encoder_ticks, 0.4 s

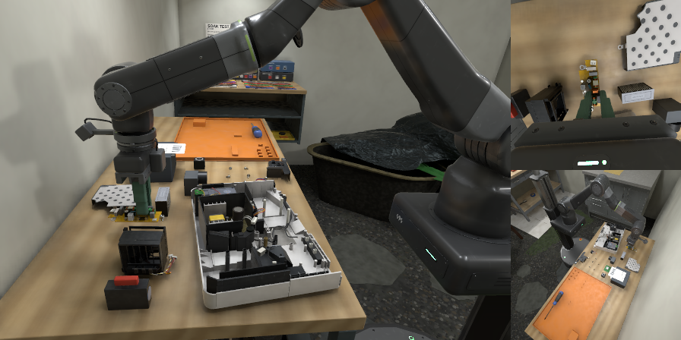R joints -5 62 50 0 69 5, 738 -3 63, 0 0 -100, 0 -100 0, 15. Torso joints 490. Camera 566 523 379, -7 -91 -41, -100 6 5
1988,2753,2612,2048,2828,2105,15,490

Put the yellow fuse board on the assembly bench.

1988,2779,2619,2048,2792,2106,9,490
